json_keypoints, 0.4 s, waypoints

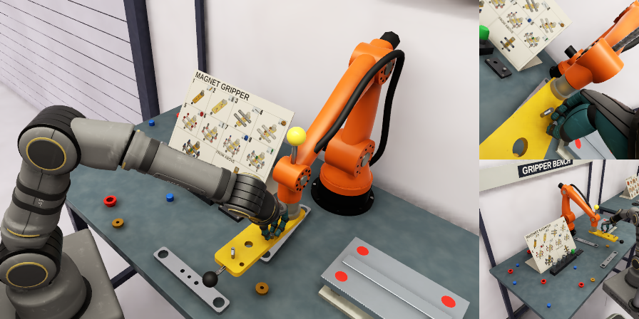R 511 -144 155, 0 0 -100, 96 27 0, 10, tips 13 27 105, 18 50 106, 3 50 106. Base. Camera 146 -597 782, 42 68 -60, 86 -52 1
{"arm": {"points": [510.7, -144.5, 275.2, 496.5, -148.2, 155.2, 525.3, -140.1, 155.2], "thumb": [12.7, 27.2, 104.9], "index": [17.7, 49.5, 105.6], "middle": [3.5, 50.0, 105.8]}, "base": [0.0, 0.0, 0.000]}

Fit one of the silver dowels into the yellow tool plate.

{"arm": {"points": [508.8, -145.1, 275.3, 499.0, -147.6, 155.1, 522.5, -141.0, 155.5], "thumb": [12.8, 30.4, 105.0], "index": [17.7, 48.1, 105.5], "middle": [3.5, 48.7, 105.7]}, "base": [0.6, 0.0, 0.000]}
